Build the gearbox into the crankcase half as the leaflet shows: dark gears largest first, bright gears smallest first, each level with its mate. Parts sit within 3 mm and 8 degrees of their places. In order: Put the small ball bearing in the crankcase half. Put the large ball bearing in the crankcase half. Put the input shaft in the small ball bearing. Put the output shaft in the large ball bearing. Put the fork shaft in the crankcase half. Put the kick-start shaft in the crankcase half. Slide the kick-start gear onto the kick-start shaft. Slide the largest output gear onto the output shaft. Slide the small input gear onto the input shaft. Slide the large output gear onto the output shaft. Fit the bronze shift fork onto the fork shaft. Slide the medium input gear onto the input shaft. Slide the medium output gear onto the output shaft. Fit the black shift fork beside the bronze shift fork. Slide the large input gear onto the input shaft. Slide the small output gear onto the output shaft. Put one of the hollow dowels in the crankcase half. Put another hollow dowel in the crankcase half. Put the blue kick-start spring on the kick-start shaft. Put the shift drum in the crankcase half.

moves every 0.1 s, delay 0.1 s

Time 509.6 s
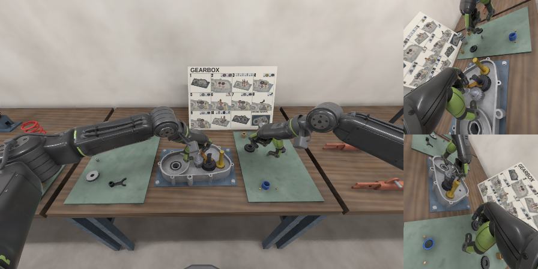C543 R554613347500600500423500563022t516521606i517573608m506544574r490540566l478539560e622563275 L495618345498600496424495435028t516483606i516424607m506456570r490459561l478460555e407570302 E500543

Lm500500503r500500502l500500502
Lr500500502l501500501
Lr500500502l501500501
Lr500500502
Ll500501501
hold
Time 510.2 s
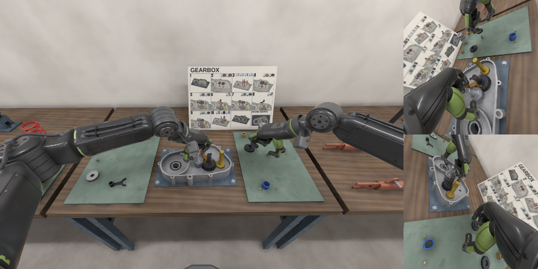C543 R554613347500600500423500563022t516521606i517573608m506544574r490540566l478539560e622563275 L495618345498600496424495435028t516483607i516424607m506456574r490459565l479461559e407570302 E500543

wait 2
R499500503500501499500t500497500i499503500 L499491498
R499502508500502499500t500495501i499505500 L499481498
R498505513500503499500 L496472499
R499507517500504500500 L492469499
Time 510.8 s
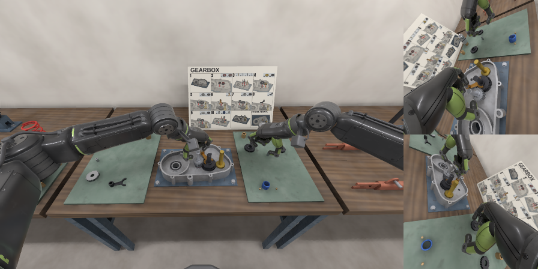C543 R554613349501600500423501564026t516519606i516575608m506544574r490540566l478539560e621563277 L495614345497600496424495435028t516483607i516424607m506456574r490459566l478461560e407569303 E500543

R498507517500504500500 L481478498501501499500
R498507517500504499500i500501500 L470489497501502499500e476493486
R498508517500505499500 L463497498501502499500
R499508517500505499500e490500512 L460501499501502499500
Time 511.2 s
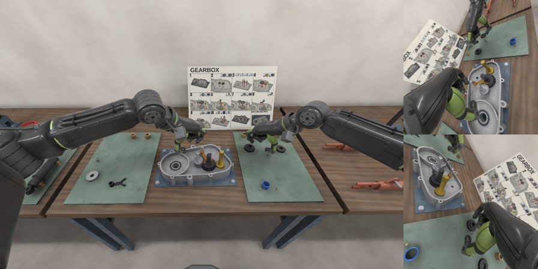C543 R553617356501600499427502569029t516516607i516578608m506544574r490540566l478539560e617565282 L487605344498600497423497436028t516483607i516424607m506456574r490459566l478461560e400564299 E500543

R499507517500505499500 L459503499501502499500
R499506518500504499500 L459503500501502500500
R499508517499504500500 L460502498501503500500
R498508516500505500500 L462499497
